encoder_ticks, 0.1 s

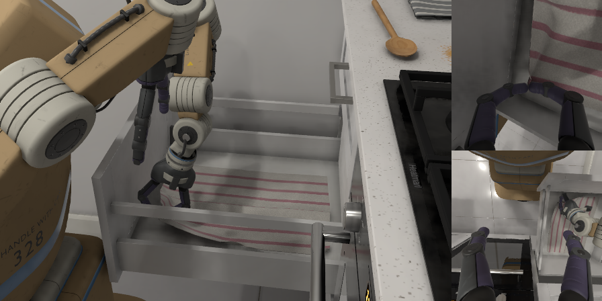R joints 164 -17 -114 47 56 116 -151, 327 44 834, -12 0 -99, 0 100 0, 126, tips 0 -74 146, 0 74 147. L joints -40 143 57 138 -57 25 22, 258 234 495, -36 -6 -93, 90 25 -37, 0, tips 0 11 130, 0 -5 129. Torso joints 59. Camera 543 -623 1245, -13 83 -55, 99 15 0
3909,1851,752,2577,2688,3367,327,126,0,-74,146,0,74,147,1589,3675,2697,3619,1394,2337,2299,0,0,11,130,0,-5,129,59

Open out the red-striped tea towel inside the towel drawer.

3909,1851,752,2577,2688,3367,327,126,0,-74,146,0,74,147,1589,3675,2697,3619,1394,2337,2300,18,0,22,131,0,-20,130,59
